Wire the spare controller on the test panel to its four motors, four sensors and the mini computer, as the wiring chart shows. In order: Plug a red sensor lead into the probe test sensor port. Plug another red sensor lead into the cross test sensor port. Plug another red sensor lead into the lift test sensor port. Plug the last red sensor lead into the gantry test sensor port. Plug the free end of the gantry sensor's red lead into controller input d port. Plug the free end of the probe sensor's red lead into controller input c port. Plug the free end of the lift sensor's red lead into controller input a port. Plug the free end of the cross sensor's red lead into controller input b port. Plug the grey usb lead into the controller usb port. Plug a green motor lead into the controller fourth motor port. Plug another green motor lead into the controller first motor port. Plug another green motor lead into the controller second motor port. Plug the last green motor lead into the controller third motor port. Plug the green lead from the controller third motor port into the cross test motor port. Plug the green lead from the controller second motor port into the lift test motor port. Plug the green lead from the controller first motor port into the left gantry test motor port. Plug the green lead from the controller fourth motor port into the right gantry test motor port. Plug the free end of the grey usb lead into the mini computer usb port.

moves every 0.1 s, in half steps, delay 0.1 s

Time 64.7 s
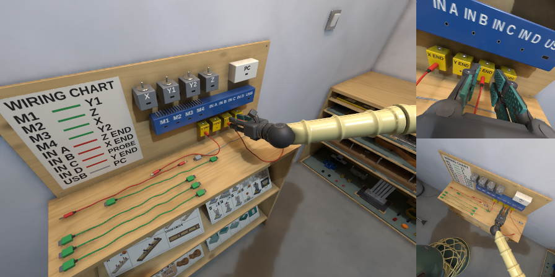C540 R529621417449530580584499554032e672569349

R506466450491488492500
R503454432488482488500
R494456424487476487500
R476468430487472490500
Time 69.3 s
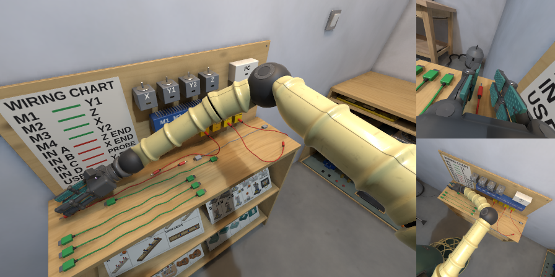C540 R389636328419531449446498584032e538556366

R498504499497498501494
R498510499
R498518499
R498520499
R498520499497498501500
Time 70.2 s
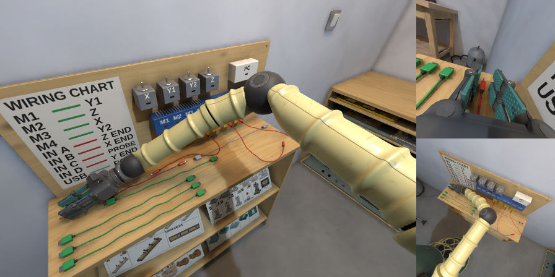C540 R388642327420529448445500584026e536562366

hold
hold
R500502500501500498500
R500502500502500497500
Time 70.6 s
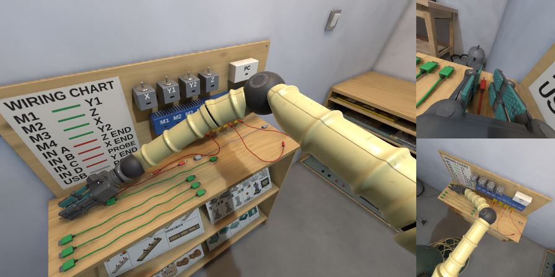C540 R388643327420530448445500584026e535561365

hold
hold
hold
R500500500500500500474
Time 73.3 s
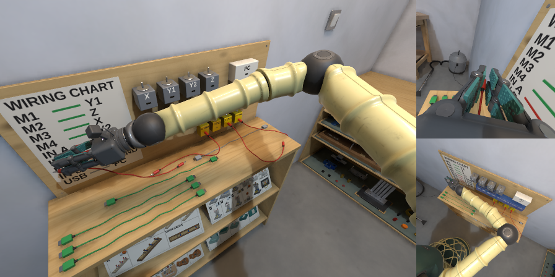C540 R409590332407526475473499596011e578550376

R543442521499506502500
R545444522499506502500
R548444524501504503500
R551444528501504503500
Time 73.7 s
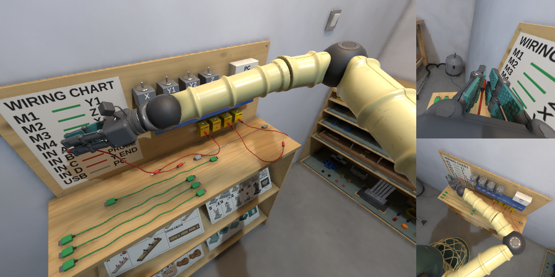C540 R419578337405525479478499598011e591542375

R552446526499506502500
R552444526499506502500
R551446528499506502500
R552448531499506502500
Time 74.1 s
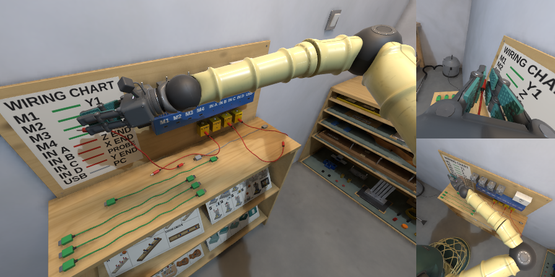C540 R432564344404523484483499599011e605533372

R554448527499504502500
R554448523499504502500
R554448523500504500500
R553448524501504498500
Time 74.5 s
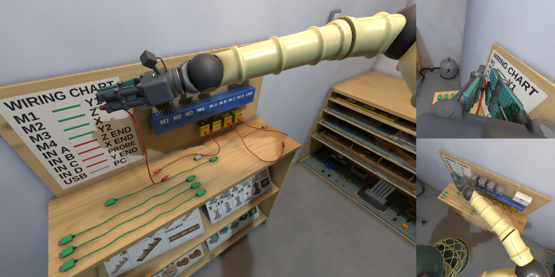C540 R444553350403521487487499599011e618519365

R553450524501504498500
R551450523e545418443
R553454524500504500500e545426443
R556458524501504498500e546428439
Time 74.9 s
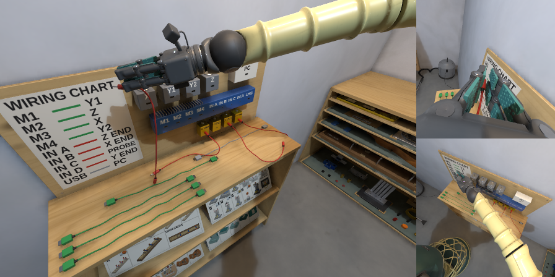C540 R457542355403521490489499599011e629501352

R560462520499504497500e546432434
R565468515500504496500
R568474510500504496500
R569478506501504494500
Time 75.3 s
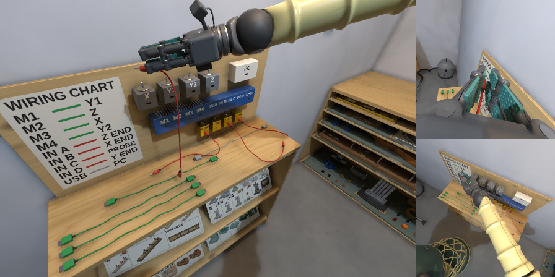C540 R469535358403522492492499600011e640489338

R558484504
R540488503500502496500
R518496501
hold
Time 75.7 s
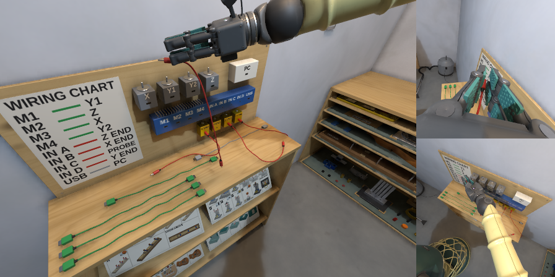C540 R481532359403525494494499600011e646482328

hold
hold
hold
hold
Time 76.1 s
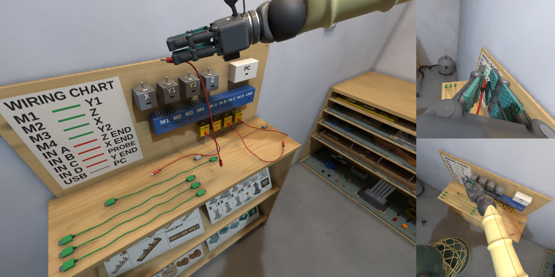C540 R481532359403525494494499600011e646482328

hold
hold
hold
hold
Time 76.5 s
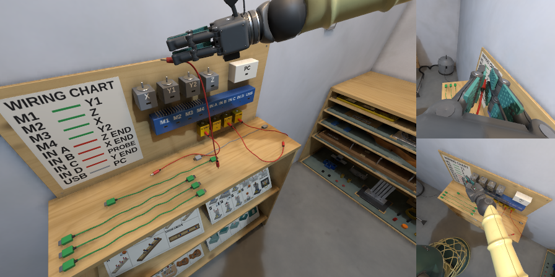C540 R481532359403525494494499600011e646482328

hold
hold
hold
hold
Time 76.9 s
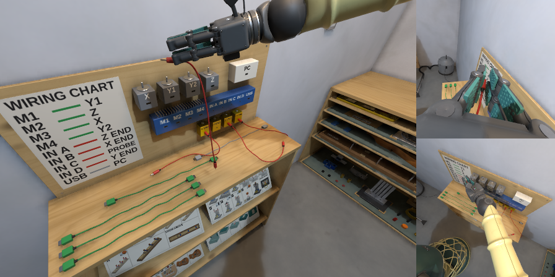C540 R481532359403525494494499600011e646482328

hold
hold
hold
hold
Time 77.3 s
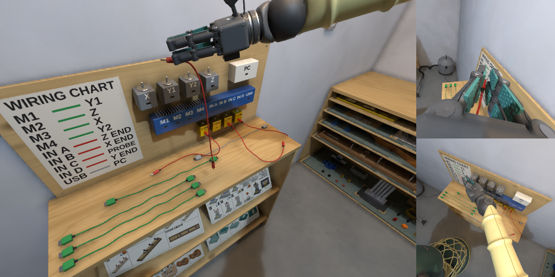C540 R481532359403525494494499600011e646482328

hold
hold
hold
hold
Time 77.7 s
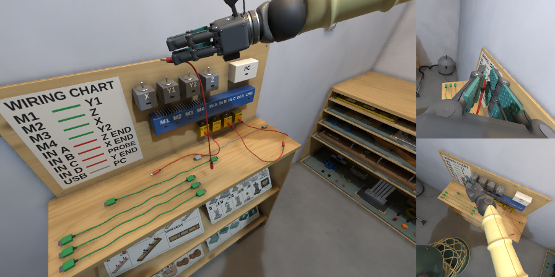C540 R481532359403525494494499600011e646482328

hold
hold
hold
hold
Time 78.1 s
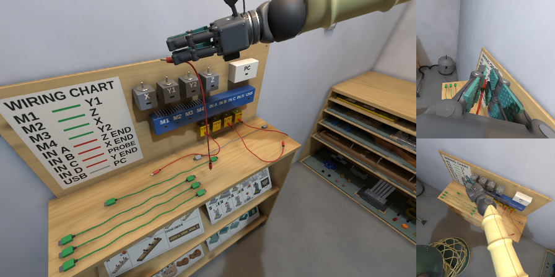C540 R481532359403525494494499600011e646482328

hold
hold
hold
hold
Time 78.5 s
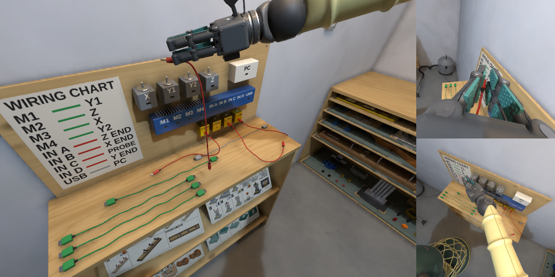C540 R481532359403525494494499600011e646482328

hold
hold
hold
hold
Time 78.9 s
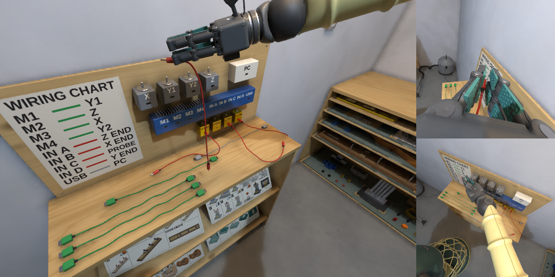C540 R481532359403525494494499600011e646482328

hold
hold
hold
hold
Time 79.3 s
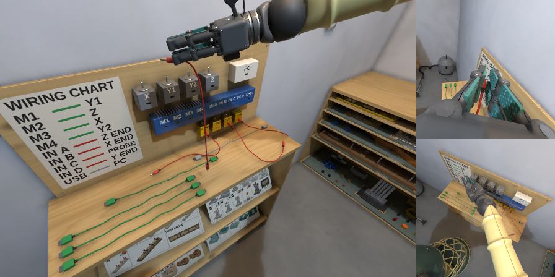C540 R481532359403525494494499600011e646482328

hold
hold
hold
hold
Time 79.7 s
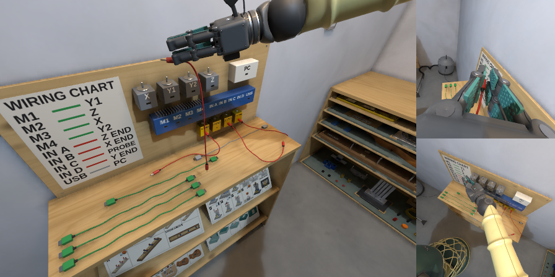C540 R481532359403525494494499600011e646482328

hold
hold
hold
hold
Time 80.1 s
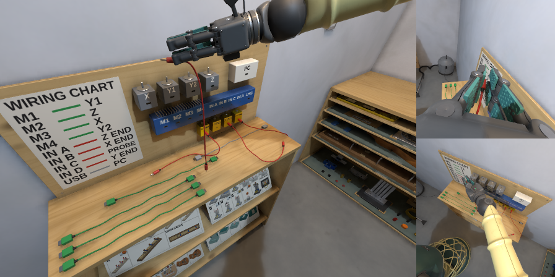C540 R481532359403525494494499600011e646482328

hold
hold
hold
hold
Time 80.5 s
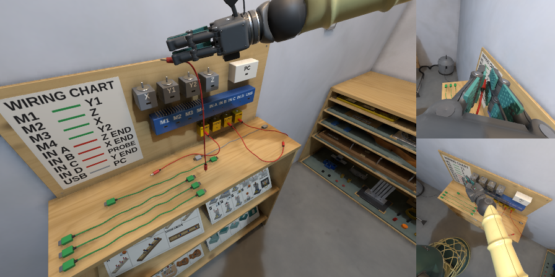C540 R481532359403525494494499600011e646482328

hold
R503518502500502500500
R509536508500504500500
R520550514500504500500
R528554519500504500500
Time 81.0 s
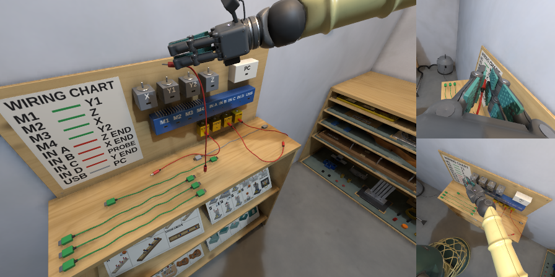C540 R483539361403525496496499600011e649489332

R536546521500506500500
R543540525501508498500
R548532529501510498500
R551528528499510497500
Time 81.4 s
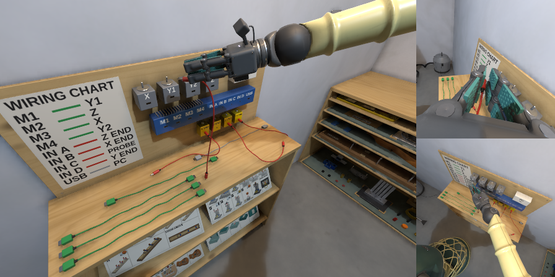C540 R491548366403525501501499600011e659498334

R553530529499510497500
R552530531500510496500
R549534531501512498500
R544538531501514498500
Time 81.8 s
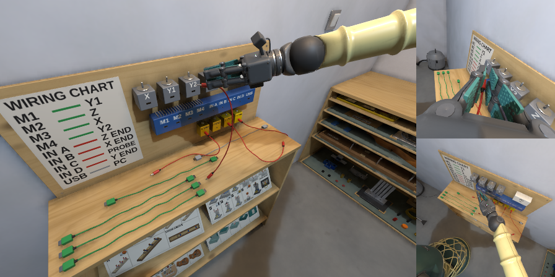C540 R504555373404527510510499600011e668503330

R543544533499514497500
R543544530499514497500
R539546528501514498500
R541548529501514498500
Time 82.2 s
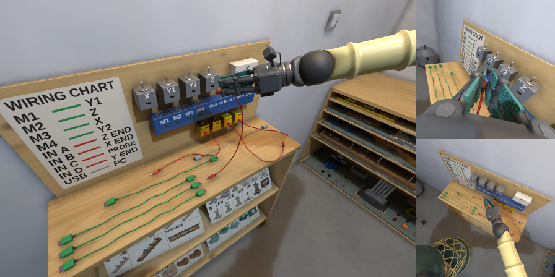C540 R514565380406528520520498598011e677515330

R541550529498514499500
R538550527498516499500
R534552525499518497500
R532556524499520497500
